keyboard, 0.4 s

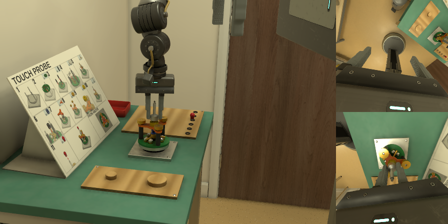R -27 482 1296, 0 100 0, -100 0 -2, 23. L 114 140 875, 0 100 0, -18 0 98, 110. Camera 592, 1 34 94, 100 -3 0

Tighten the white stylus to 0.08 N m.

R> d1 r1 x11
